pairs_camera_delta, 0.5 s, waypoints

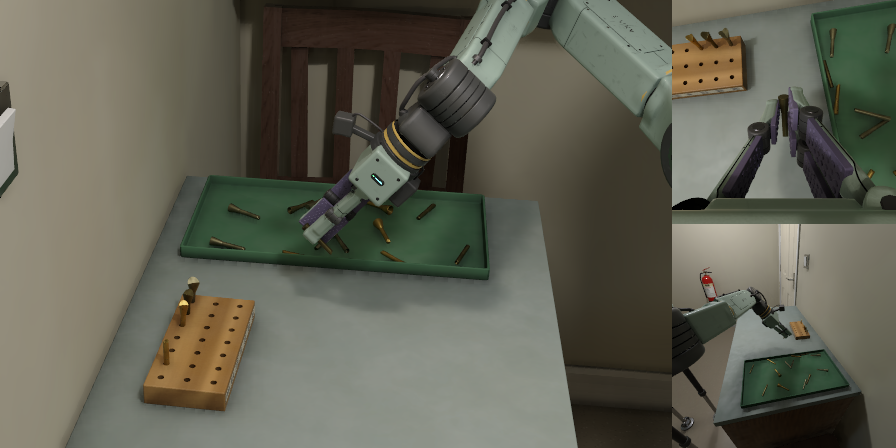R -22 4 1408, -66 61 44, 21 -41 89, 8. Base. Camera 790, 4 -87 -49

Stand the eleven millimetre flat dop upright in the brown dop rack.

position x=-100 y=+47 z=-92 rotation rx=+6.0 ry=-14.4 rz=+23.5 grip=-8 | base forward=+0 left=+0 turn_left=+0.0
